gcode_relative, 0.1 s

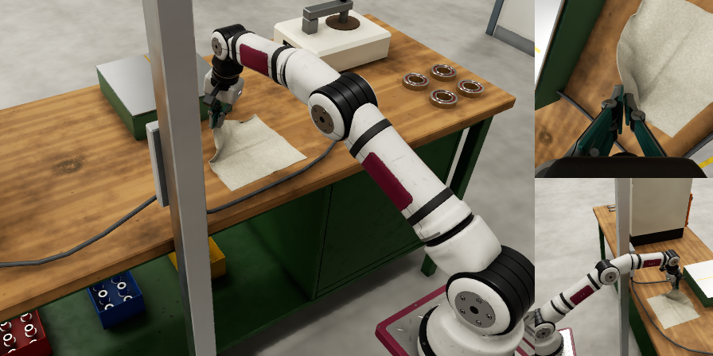R 396 -754 1003, 4 -24 -97, -56 80 -22, 2. Camera 891 239 1775, -41 -63 -66, -85 53 3

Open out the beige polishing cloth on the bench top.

G91 G1 X9.7 Y-13.9 Z-6.4 A-2.8 B0.2 C2.2 S4.2
